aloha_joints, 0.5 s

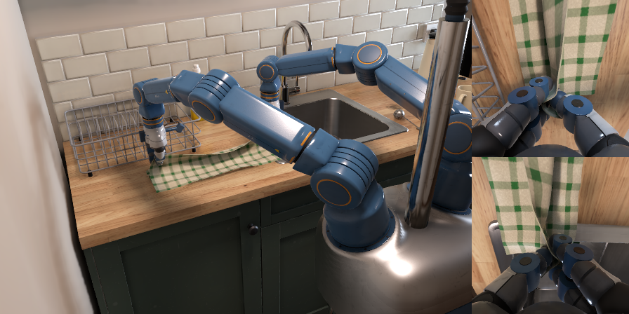R joints -10 70 35 56 -53 78 47, 577 72 977, 2 0 -100, 100 0 2, 0, tips 0 -4 116, 18 7 119, -19 5 118. L joints 30 50 12 52 -29 70 -15, 570 461 976, 4 0 -100, -100 0 -4, 0, tips 0 5 116, 18 -5 118, -16 -8 120. Torso joints 193. Camera -603 672 1604, 81 -33 -48, -39 -92 -5
[0.527, 0.873, 0.218, 0.910, -0.505, 1.229, -0.266, 0.00, 0.000, 0.005, 0.116, 0.018, -0.005, 0.118, -0.016, -0.008, 0.120, -0.180, 1.216, 0.615, 0.969, -0.923, 1.354, 0.827, 0.00, 0.000, -0.004, 0.116, 0.018, 0.007, 0.119, -0.019, 0.005, 0.118, 0.193]

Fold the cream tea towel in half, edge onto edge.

[0.514, 0.984, 0.209, 0.779, -0.509, 1.241, -0.286, 0.00, 0.000, -0.010, 0.104, 0.016, 0.005, 0.112, -0.015, 0.006, 0.112, -0.190, 1.301, 0.593, 0.856, -0.930, 1.346, 0.771, 0.00, 0.000, 0.010, 0.104, 0.016, -0.007, 0.111, -0.015, -0.006, 0.112, 0.193]
